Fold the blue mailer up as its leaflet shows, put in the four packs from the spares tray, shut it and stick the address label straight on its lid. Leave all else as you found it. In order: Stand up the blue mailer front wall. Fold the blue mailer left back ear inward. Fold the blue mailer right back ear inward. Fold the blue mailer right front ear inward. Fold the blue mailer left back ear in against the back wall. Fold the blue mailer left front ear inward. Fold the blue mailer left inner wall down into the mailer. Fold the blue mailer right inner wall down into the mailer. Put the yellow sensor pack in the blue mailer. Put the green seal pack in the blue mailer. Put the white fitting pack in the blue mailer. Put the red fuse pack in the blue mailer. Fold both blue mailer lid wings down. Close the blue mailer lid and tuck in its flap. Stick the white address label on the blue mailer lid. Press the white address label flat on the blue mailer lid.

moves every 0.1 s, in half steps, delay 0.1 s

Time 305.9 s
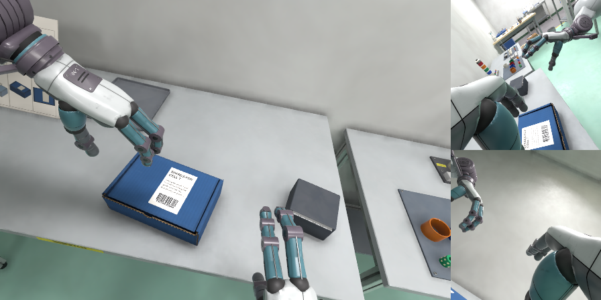C548 R529600285497544590498410544119t521486652i530628654m506630655e568568122 L462588321508600502401508510088t521496653i530388655m506388655e324569328

Lt500511500m500489500
Lt500510499i500493500m500490500
Lt500507499i500493499m500493500
Li500494499
hold
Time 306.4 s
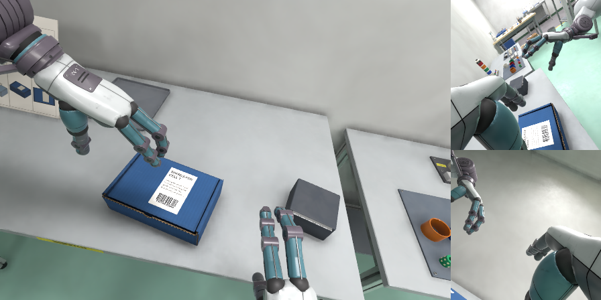C548 R529600284497544590498410544119t521486652i530628654m506630655e568568122 L462588321508600502401508510119t521513652i530373654m506371655e324569328

hold
hold
hold
hold
hold
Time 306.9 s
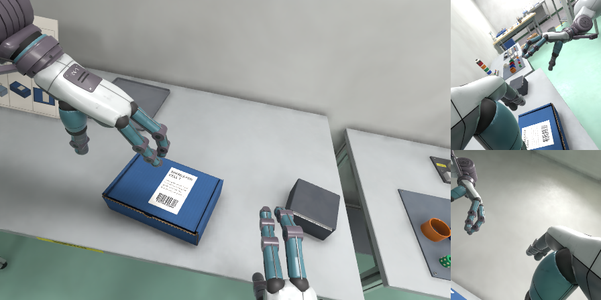C548 R529600284497544590498410544119t521486652i530628654m506630655e568568122 L462588321508600502401508510119t521514652i530372654m505370655e324569328

hold
hold
hold
hold
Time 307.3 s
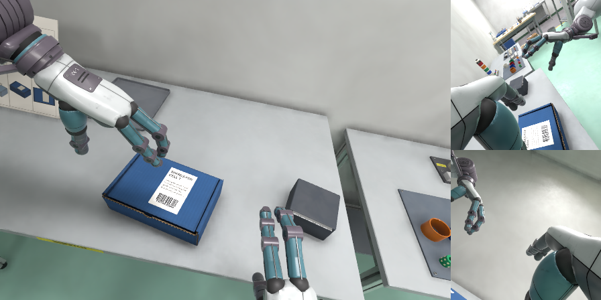C548 R529600284497544590498410544119t521486652i530628654m506630655e568568122 L462588321508600502401508510119t521514652i530372654m505370655e324569328

hold
hold
hold
hold
hold
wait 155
done
